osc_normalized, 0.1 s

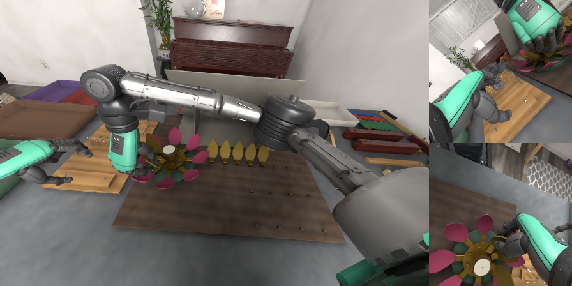R 446 48 97, 32 -35 -88, -68 56 -48, 0, tips 14 40 123, 21 53 125, 5 51 124, -11 43 56, -22 41 51. L 491 239 96, 33 -26 -91, -71 57 -42, 58, tips 15 -10 124, 24 -84 125, 6 -83 126, -10 -41 66, -21 -39 60. Base. Camera 173 -27 428, 66 -25 -70, -29 -95 6

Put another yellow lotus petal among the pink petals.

[-0.003, -0.004, -0.001, -0.012, 0.004, 0.036, 0.99, 0.000, 0.000, 0.000, 0.000, 0.000, 0.000, 0.000, 0.000, 0.000, 0.000, 0.000, 0.000, 0.000, 0.000, 0.000, 0.000, 0.000, 0.000, 0.000, 0.000, 0.000, -0.23, 0.000, 0.000, 0.000, 0.000, 0.000, 0.000, 0.000, 0.000, 0.000, 0.000, 0.000, 0.000, 0.000, 0.000, 0.000, 0.000, 0.000, 0.000]
